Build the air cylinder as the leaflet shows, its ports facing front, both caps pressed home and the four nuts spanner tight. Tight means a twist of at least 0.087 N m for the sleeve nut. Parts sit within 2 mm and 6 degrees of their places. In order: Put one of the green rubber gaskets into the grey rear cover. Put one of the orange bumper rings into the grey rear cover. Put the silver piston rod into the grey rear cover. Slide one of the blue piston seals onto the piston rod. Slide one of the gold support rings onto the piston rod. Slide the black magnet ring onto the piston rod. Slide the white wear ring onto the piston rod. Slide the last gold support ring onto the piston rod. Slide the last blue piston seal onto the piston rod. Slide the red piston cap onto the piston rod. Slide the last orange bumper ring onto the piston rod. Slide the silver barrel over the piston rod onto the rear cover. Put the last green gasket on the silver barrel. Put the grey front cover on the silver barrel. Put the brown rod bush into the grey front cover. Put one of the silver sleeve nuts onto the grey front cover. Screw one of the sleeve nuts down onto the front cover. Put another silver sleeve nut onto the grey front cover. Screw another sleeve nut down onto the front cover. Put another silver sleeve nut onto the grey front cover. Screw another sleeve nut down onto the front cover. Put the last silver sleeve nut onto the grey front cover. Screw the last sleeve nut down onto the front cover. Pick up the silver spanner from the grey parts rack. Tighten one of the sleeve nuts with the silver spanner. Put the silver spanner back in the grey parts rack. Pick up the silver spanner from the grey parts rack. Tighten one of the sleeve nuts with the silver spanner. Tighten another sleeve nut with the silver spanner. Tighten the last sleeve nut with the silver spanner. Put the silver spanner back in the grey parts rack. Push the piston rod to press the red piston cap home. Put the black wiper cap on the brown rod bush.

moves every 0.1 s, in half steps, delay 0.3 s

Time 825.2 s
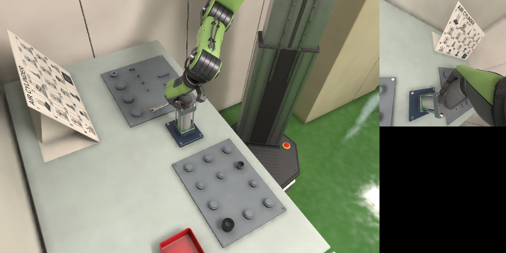C551 R498682414522596518404518523000t516538622i516557624m507545564r490543557e525637473

Rm499500504r500499503
Rt500499501r500499503
Rt500499500m500500503r500500503
Ri500501500r500500502
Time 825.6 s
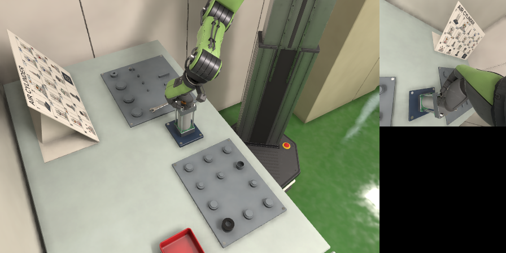C551 R498682415522596518404518523006t515532624i516562625m507544567r490541559e525637473

Ri499501500
hold
R501500499499494501500m499500501r500500501
R501500499497486500500
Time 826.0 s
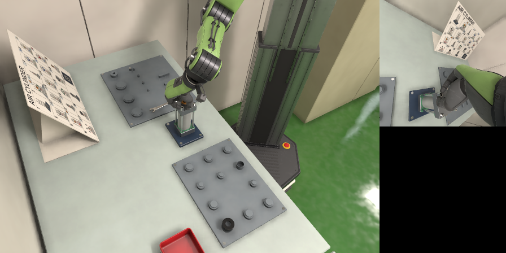C551 R498682415522596518404518523007t515531624i516562625m507544571r490541563e525637473

R500500500497476500500m500500501
R500500500500468500500t500499500m500500502r500499502
R501498499500466500500
R503500497500466500500
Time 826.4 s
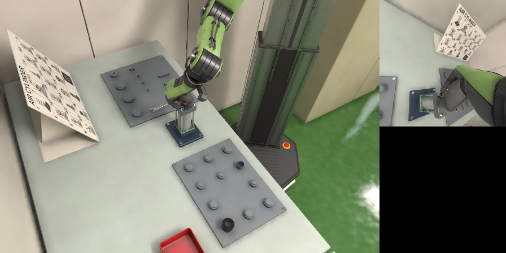C551 R498682414521596519403518516007t515531624i515563625m506544572r490541564e525637475

R503500497500466500500i500501500m500500501
R501500499501466501500
R503500500501466501500
R503500500501466501500
